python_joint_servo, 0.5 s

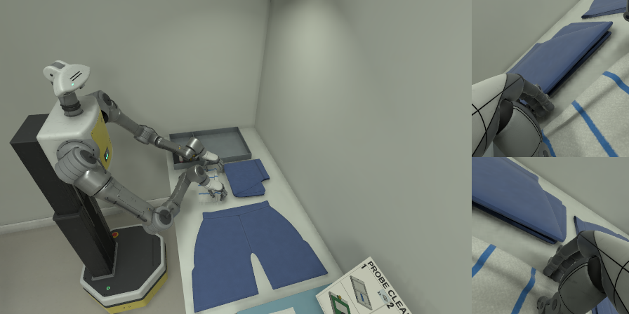R joints 37 19 -64 87 2 -80 86, 638 -47 16, 3 0 -100, 97 -24 3, 33, tips 15 31 133, 25 79 136, 6 80 136, -11 77 132. L joints 22 27 -40 93 12 -57 35, 659 170 19, 8 -1 -100, -97 24 -8, 73, tips 11 -6 134, 25 -95 135, 7 -95 135, -11 -96 131. Torso joints 827. Base. Camera 439 -1007 1159, 23 73 -65, 97 -24 6
right.servo_j([0.638, 0.334, -1.122, 1.518, 0.032, -1.392, 1.497])
right.gripper.move(0.033)
right.move_thumb(0.015, 0.031, 0.133)
right.move_index(0.025, 0.079, 0.136)
right.move_middle(0.006, 0.080, 0.136)
right.move_ring(-0.011, 0.077, 0.132)
left.servo_j([0.390, 0.468, -0.694, 1.625, 0.205, -0.993, 0.619])
left.gripper.move(0.073)
left.move_thumb(0.011, -0.006, 0.134)
left.move_index(0.025, -0.095, 0.135)
left.move_middle(0.007, -0.095, 0.135)
left.move_ring(-0.011, -0.096, 0.131)
torso.move(0.827)
base.move(0.000, 0.000, 0.000)

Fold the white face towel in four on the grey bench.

right.servo_j([0.642, 0.331, -1.122, 1.495, 0.034, -1.376, 1.495])
right.gripper.move(0.071)
right.move_thumb(0.011, 0.003, 0.134)
right.move_index(0.025, 0.090, 0.135)
right.move_middle(0.006, 0.091, 0.135)
right.move_ring(-0.011, 0.092, 0.131)
left.servo_j([0.383, 0.466, -0.693, 1.616, 0.196, -0.974, 0.619])
left.gripper.move(0.072)
left.move_thumb(0.011, -0.007, 0.134)
left.move_ring(-0.011, -0.095, 0.131)
